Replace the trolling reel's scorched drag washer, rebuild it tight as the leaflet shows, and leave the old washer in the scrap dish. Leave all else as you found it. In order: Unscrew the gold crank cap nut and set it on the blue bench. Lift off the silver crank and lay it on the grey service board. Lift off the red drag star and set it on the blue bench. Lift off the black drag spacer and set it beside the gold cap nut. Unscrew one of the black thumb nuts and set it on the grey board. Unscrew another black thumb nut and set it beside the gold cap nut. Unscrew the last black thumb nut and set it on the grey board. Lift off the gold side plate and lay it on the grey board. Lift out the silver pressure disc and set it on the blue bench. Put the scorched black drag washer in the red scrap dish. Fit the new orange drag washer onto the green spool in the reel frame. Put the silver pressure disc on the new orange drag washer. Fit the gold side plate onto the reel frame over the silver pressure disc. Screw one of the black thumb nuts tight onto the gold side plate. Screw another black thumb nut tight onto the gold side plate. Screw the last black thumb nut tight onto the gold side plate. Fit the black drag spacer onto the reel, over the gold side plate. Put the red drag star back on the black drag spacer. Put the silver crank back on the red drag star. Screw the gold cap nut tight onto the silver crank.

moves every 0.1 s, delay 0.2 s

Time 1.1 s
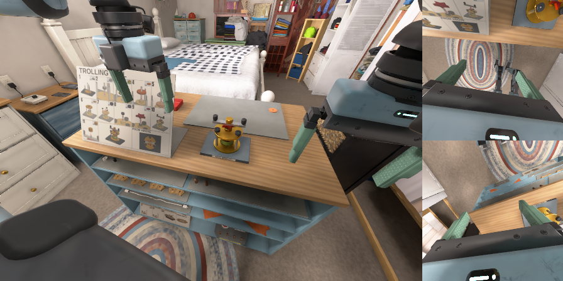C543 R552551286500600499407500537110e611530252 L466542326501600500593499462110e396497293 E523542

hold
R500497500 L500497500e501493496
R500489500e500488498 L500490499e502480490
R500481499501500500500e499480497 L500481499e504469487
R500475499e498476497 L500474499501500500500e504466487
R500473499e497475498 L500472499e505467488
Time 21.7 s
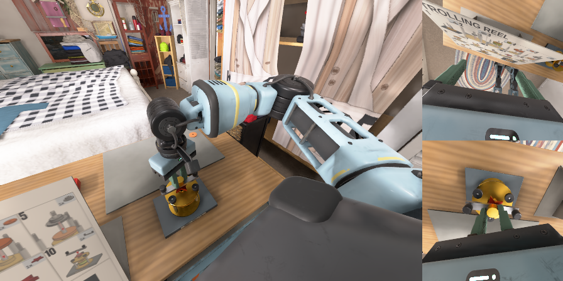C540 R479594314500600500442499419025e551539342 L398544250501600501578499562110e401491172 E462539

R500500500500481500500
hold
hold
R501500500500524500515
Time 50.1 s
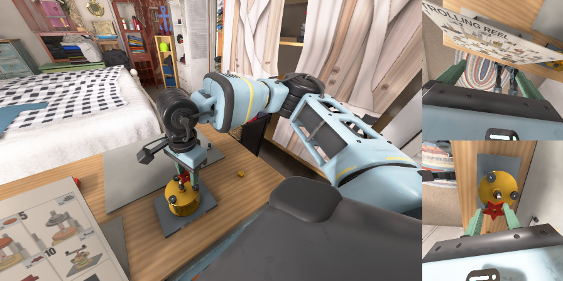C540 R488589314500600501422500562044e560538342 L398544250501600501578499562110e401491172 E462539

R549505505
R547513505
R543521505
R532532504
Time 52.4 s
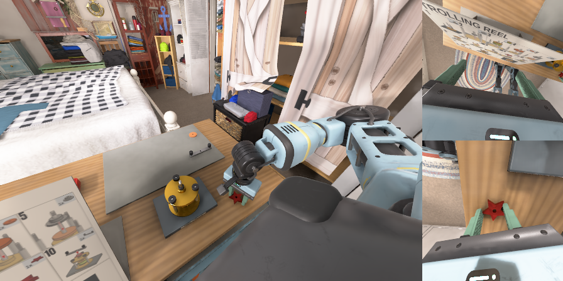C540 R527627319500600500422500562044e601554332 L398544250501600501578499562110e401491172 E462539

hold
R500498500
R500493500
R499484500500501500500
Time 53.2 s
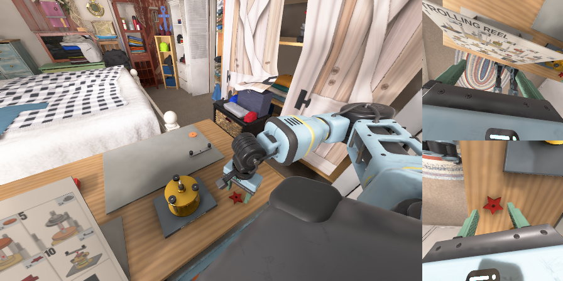C540 R526618319500600500424500565063e601553332 L398544250501600501578499562110e401491172 E462539

R489453498499508500500e488481506
R482458498499508500493
R470468498500509500500
R459480497500510499489
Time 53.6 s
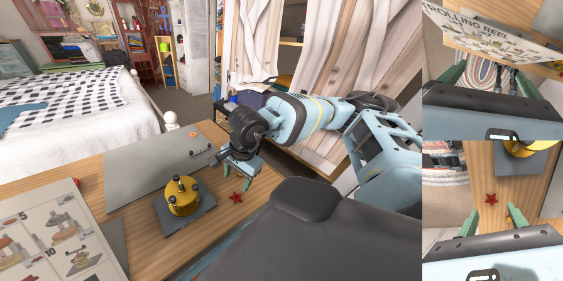C540 R521598318500600500432500574063e598546334 L398544250501600501578499562110e401491172 E462539

R453491496500509499500
R451498496500508500492
R451501495500508501500e448493507
R454502496500508501495
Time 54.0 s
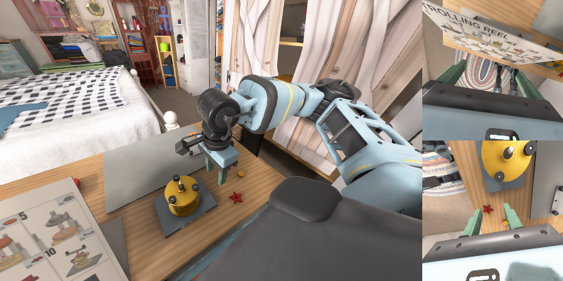C540 R503590317501600500443500582041e579541341 L398544250501600501578499562110e401491172 E462539

R460502497500506501500
R467502497500505500497
R477501498500504500500
R486501499
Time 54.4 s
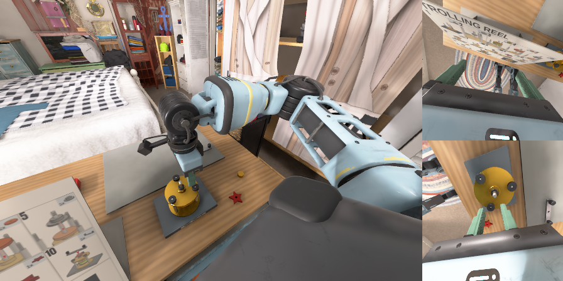C540 R484591315501600500452500588032e558539343 L398545250501600501578499562110e401491172 E462539

R494500500500501501500
hold
hold
hold
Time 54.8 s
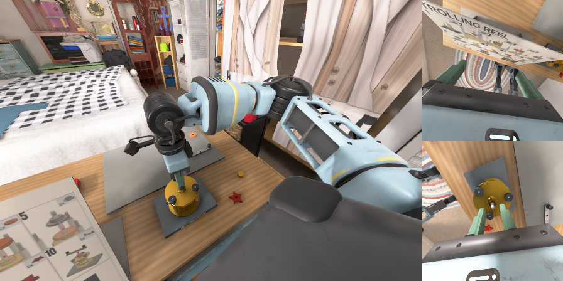C540 R479591314501600500455500589032e550539342 L398545250501600501578499562110e401491172 E462539

R500506500
R501513499
R501518500
R501519500
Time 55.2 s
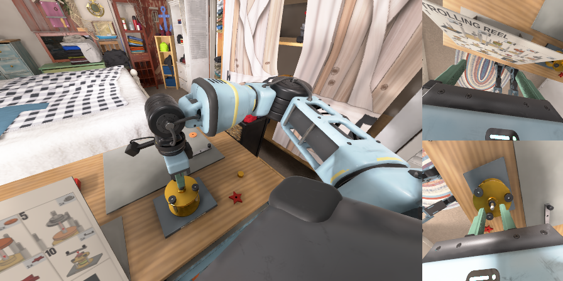C540 R479592314500600500455500589032e551540342 L398545250501600501578499562110e401491172 E462539

R500516500
R500511500
R500506500
hold
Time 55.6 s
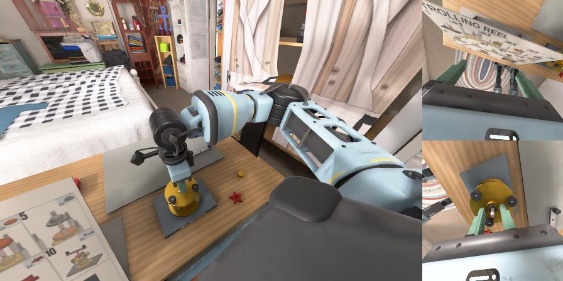C540 R479600314500600500455500589032e551544342 L398545250501600501578499562110e401491172 E462539

hold
R500500500500500500477
hold
hold
hold
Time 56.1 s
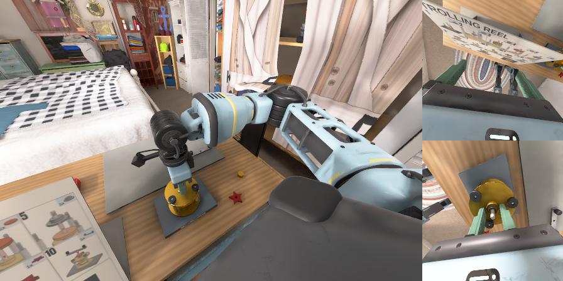C540 R479601314500600500455500589029e551545342 L398545250501600501578499562110e401491172 E462539

hold
hold
R500493500
R500485499
R500478499e500485499
